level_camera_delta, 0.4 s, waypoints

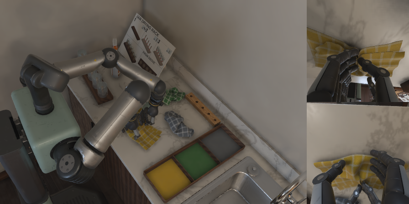R -19 1384 933, 3 100 4, -67 -1 75, 61, tips 0 -40 145, 23 39 147, 0 38 147, -23 38 147. L 59 1387 1012, -24 96 -16, 62 3 -78, 2, tips 0 8 143, 23 -7 146, 0 -11 147, -23 -5 145. Base. Camera 2320, 6 76 64, 100 -8 0

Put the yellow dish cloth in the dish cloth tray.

R471501512500493499501t500500500r500500500 L466500517500492500498t500495498i500500500m500505498r500499501 B515501465
